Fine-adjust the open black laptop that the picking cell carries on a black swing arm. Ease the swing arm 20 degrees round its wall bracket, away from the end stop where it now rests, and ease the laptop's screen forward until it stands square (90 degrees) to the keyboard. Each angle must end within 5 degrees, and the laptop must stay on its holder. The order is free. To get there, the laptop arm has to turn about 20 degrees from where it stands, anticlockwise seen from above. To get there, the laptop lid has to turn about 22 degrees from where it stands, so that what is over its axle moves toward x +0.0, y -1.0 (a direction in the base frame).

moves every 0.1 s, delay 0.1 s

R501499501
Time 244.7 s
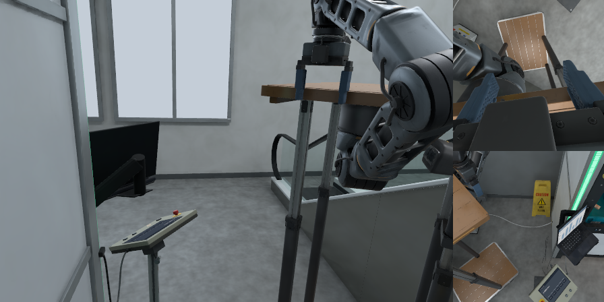C516 R557517427500600500419500558094e573504352

R499499501
R497499502
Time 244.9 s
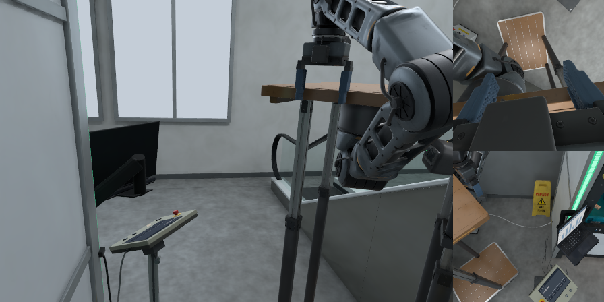C516 R557517427500600500419500558094e573504352

R492500502
R487500501500500501500
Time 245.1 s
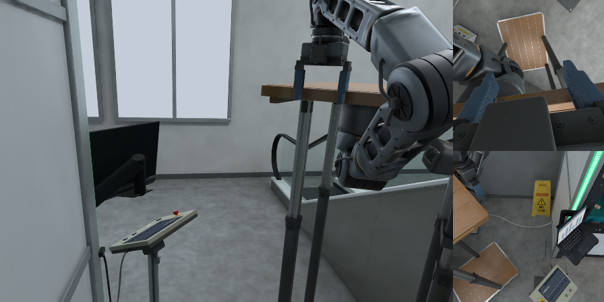C516 R555517427500600500419500558094e572504353

R481501501501500502500
R476501501
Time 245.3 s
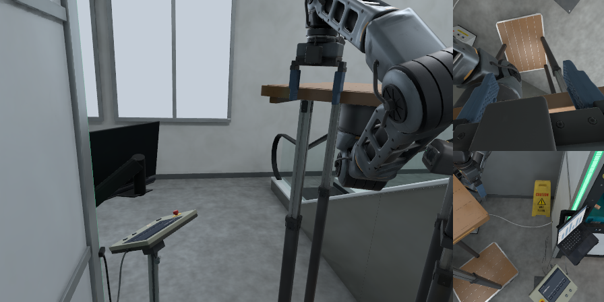C516 R551518427499600501419499558094e570505352

R471502501501500502500
R466502501501500502500
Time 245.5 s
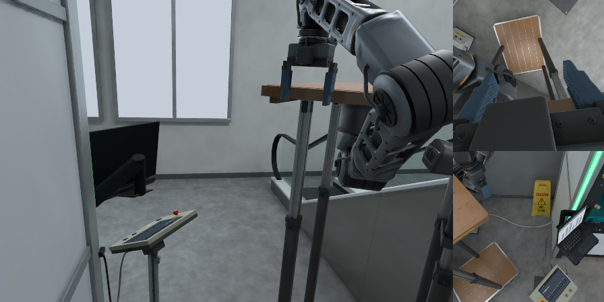C516 R544518427498600502419497558094e566507353

R462503501502500502500
R459503502502500503500
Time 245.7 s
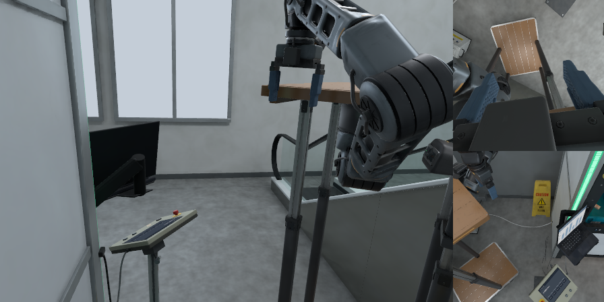C516 R538519427497600502419496558094e564508353

R457504502502500503500e484505504
R455504502502500503500e496497504
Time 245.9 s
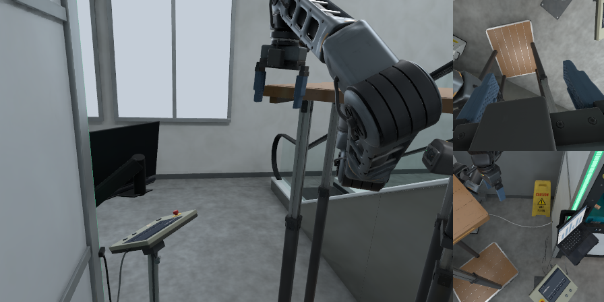C516 R528520427495600504419494558094e558510354

R453503501501500504500e492498505
R452502501501500504500e482504507
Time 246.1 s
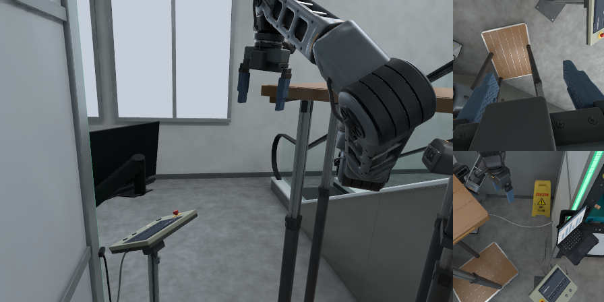C516 R518521426494600505419492558094e557509355

R451503502502500504500
R453504502502500503500
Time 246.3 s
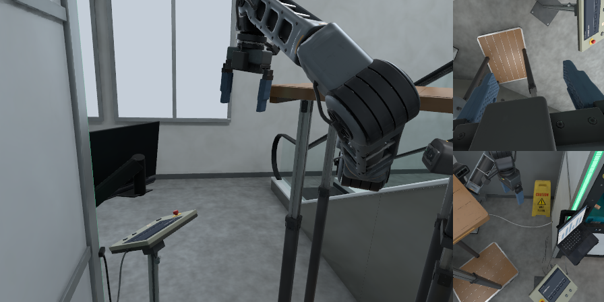C516 R507522426492599506419489558094e553510356

R456504502502500503500
R458504503502500504500
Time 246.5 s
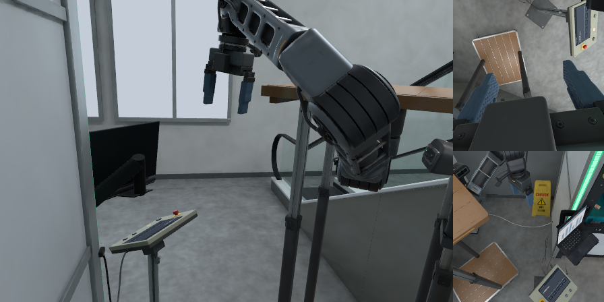C516 R497524426490599508419487558094e547512358

R459503503
R461503503501500503500
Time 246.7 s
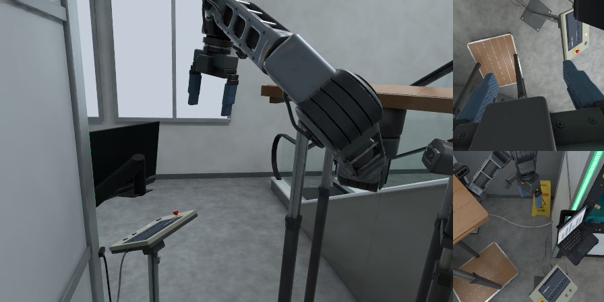C516 R485525426488599509420485557094e540514362

R465503502502500503500
R470502501502500503500
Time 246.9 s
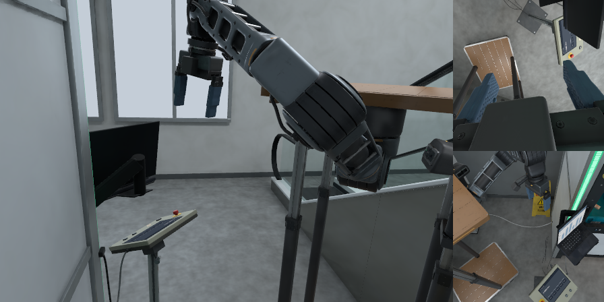C516 R477526426486598511420482557094e537515364

R475501501
R481500502500500502500
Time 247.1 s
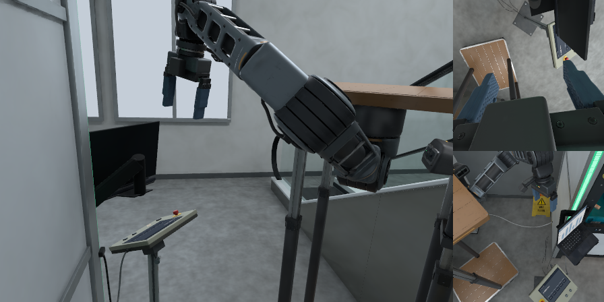C516 R472527426485598512420481557094e535516365

R487500502
R492499501
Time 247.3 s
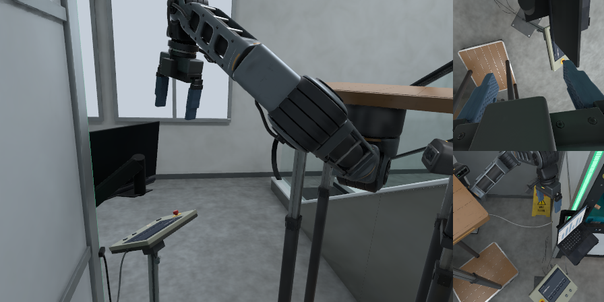C516 R468527426484598512420480557094e533516366

R496499501501500501500
hold
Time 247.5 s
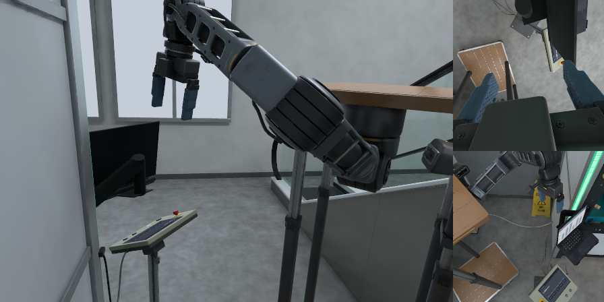C516 R466527426483598512420479557094e532517367

hold
hold
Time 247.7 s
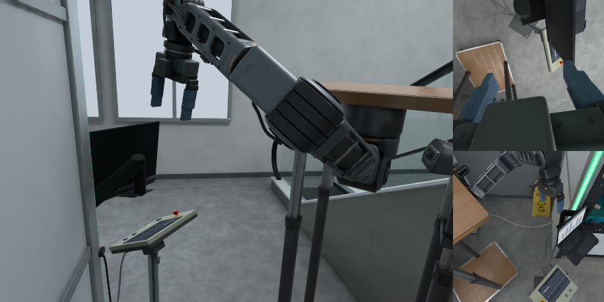C516 R466527426483598512421479557094e532517367

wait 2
R502497502
R503497502
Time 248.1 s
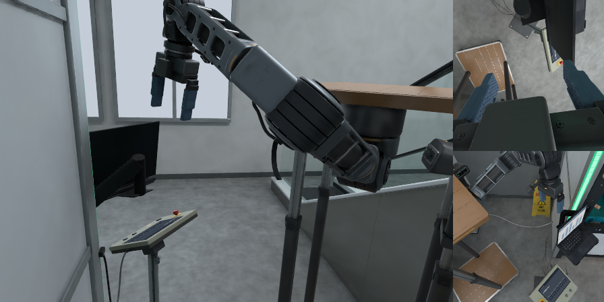C516 R466527426483598512421479557094e532517367

hold
hold
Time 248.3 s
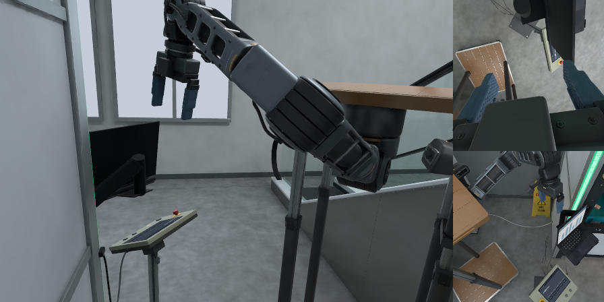C516 R466527426483598512421479557094e532516367

R501498501
R501498501500500500460
R500499501500500500460
R499500500500500500460
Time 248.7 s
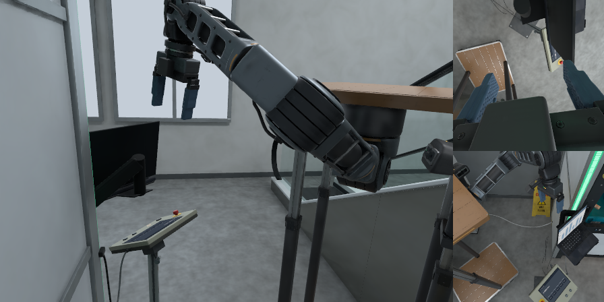C516 R466527426483598512421479557094e532516367

R497502500500500501500
R495503500500500501460
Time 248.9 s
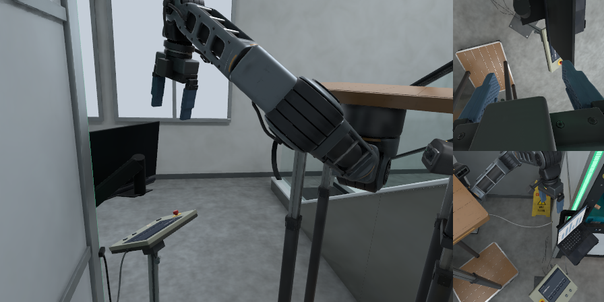C516 R465528426483598513421479557082e532517367

R493504500500500501460
R491505500501500502460
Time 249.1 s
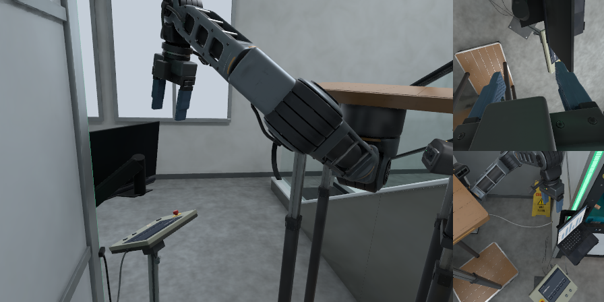C516 R464528426482598513421478557068e531517367

R490506500501500502460
R489506500501500501460
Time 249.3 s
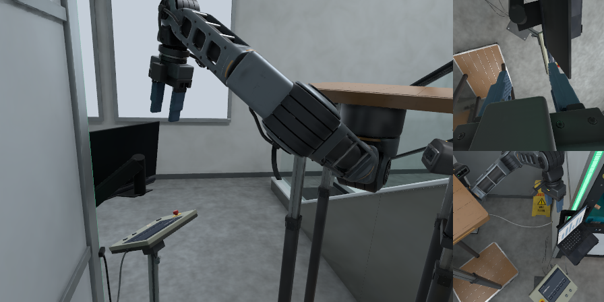C516 R462530426481597513421477557054e531518367

R488507500501500502460
R488509501502500502460
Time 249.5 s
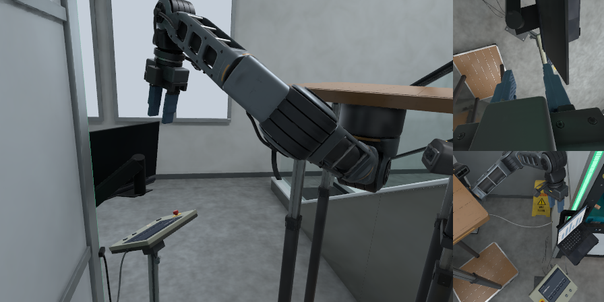C516 R458532425480597514421475557032e529521367

R487509500502500502500
R486508499501500503500
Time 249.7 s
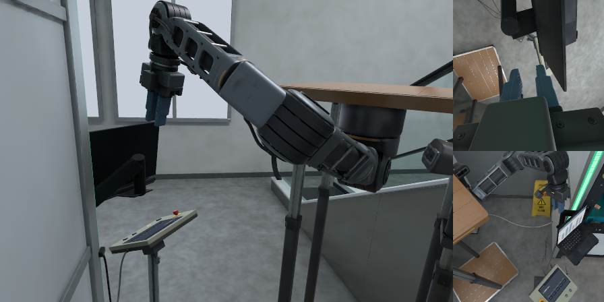C516 R456534425479597516422474556018e529522367

R486508500501500503500
R486509499501499502500
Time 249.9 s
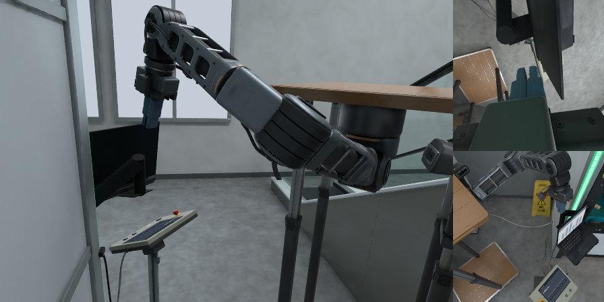C516 R452536425477596516422472556000e528524367

R487509499502499502500
R488507499
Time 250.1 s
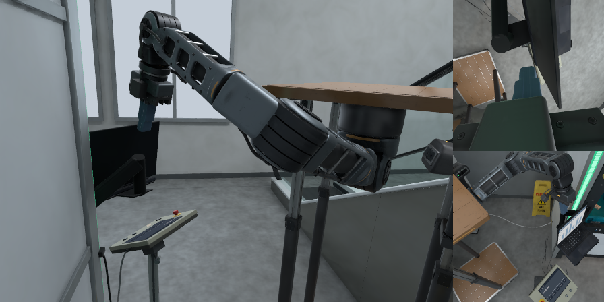C516 R448539424475595518422470555000e526526367

R490506500501500502500
R492505501501500502500
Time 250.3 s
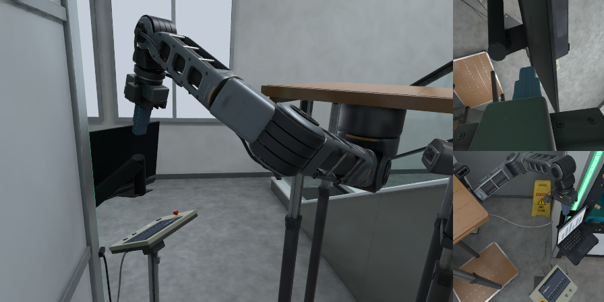C516 R446541424474595518422469555000e526527367

R493504500
R494503500500500501500
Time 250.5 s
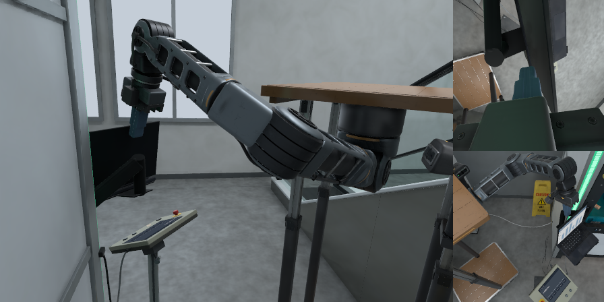C516 R444542424473595519423467555000e525529367

R497502501
R499500501501500501500
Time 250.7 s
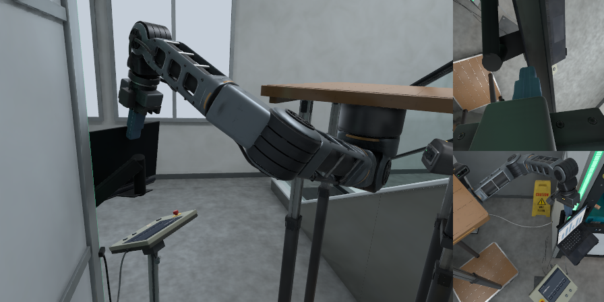C516 R443543424473594519423467555000e524529367

R500499500
hold
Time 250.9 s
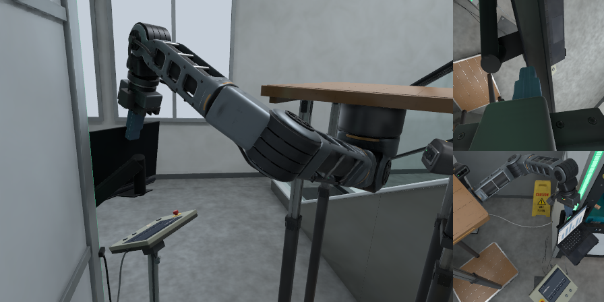C516 R442544423472594520423466554000e525530367

R501498501
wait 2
R500498502
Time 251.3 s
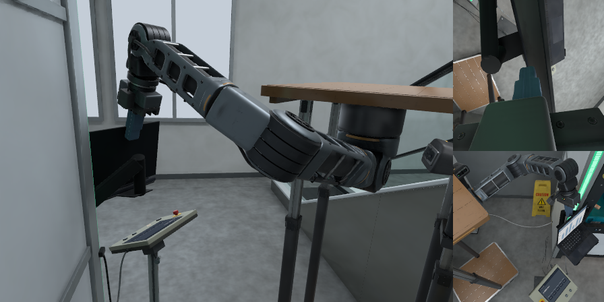C516 R442543424472594520423466554000e524530367

R499497502
R499497503
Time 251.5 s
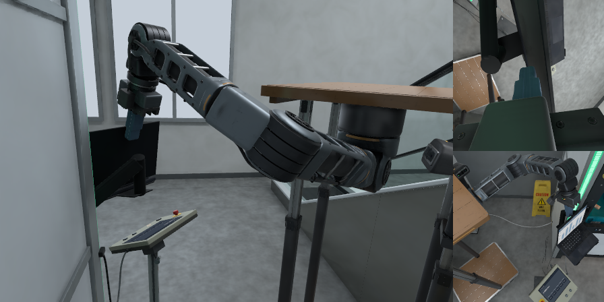C516 R442543424472594520423466554000e524530367

R499498503
R498498503
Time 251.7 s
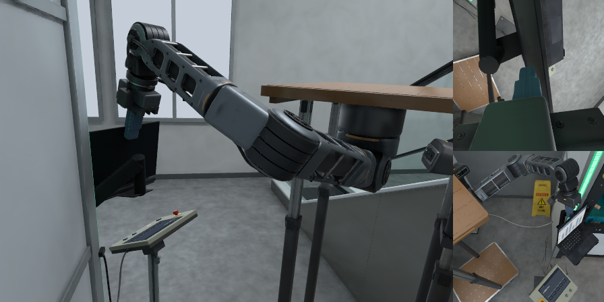C516 R441543424472594520423466554000e524529368

R498497503
R498497503
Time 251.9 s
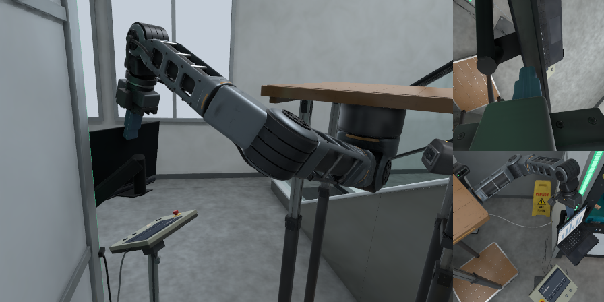C516 R441543425472594520423466554000e523529368

R498498503
R498498503
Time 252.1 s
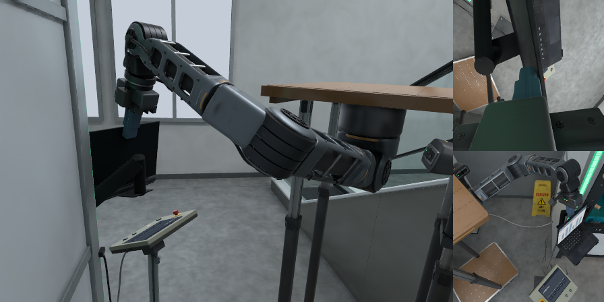C516 R440543425472594520423466554000e523529369

R498497504
R498497504
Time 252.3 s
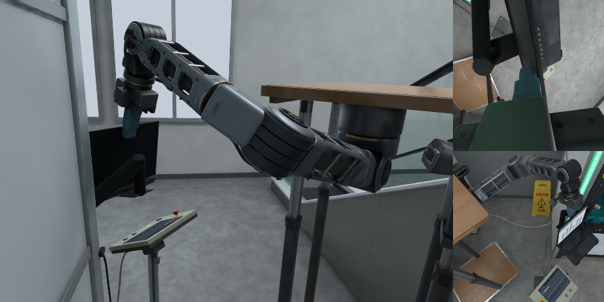C516 R440543425472594520423466554000e522529370

R498498504
R498498503
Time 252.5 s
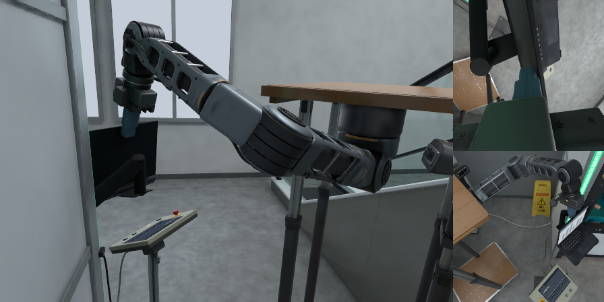C516 R439542426472594520423466554000e522528371

R498498504
R498498504
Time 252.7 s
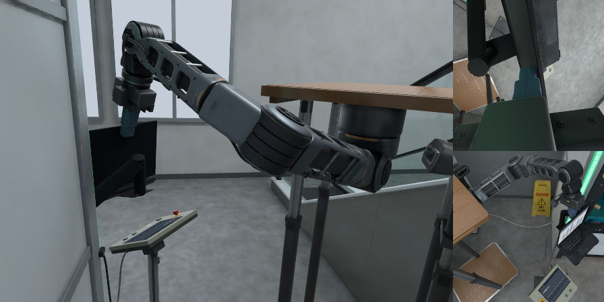C516 R438542427472594520423466554000e521528372

R499498503
R500498503
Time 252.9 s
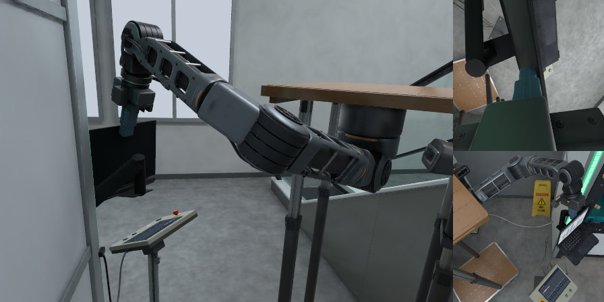C516 R437542427472594520423466554000e521528372

hold
hold
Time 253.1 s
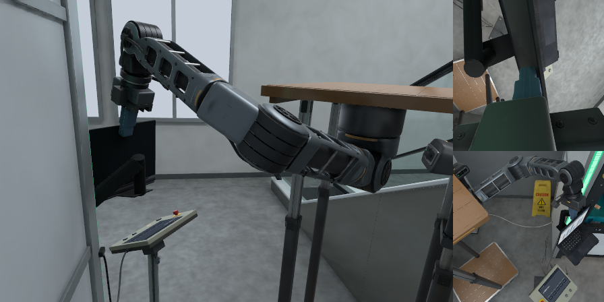C516 R437542427472594519423466554000e520528372

R501499501
hold
R500499502
R498499503
